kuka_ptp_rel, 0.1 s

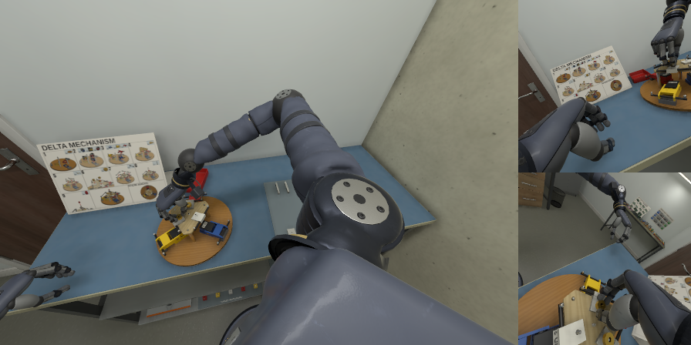R joints 93 53 -116 105 100 -31 -22, 502 -164 129, 0 0 -100, 43 90 0, 12, tips 14 33 125, 24 60 126, 6 60 125, -9 40 60, -21 40 54. L joints 36 31 -31 73 90 -56 -38, 612 144 101, -1 -47 -88, -68 65 -34, 20, tips 15 -30 124, 21 -64 126, 4 -64 125, -12 -65 122, -27 -67 110. Torso joints 798. Base. Head -55 46. Camera 95 -66 661, 40 -58 -72, -82 -57 0

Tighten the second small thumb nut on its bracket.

R: PTP_REL {A1 1.12, A2 -0.06, A3 -1.70, A4 2.00, A5 -10.13, A6 0.68, A7 14.22}
R: GRIP(0.0)
L: PTP_REL {A1 -0.07, A2 -0.01, A3 -0.02, A4 0.07, A5 -0.05, A6 0.07, A7 0.01}
L: GRIP(19.4)
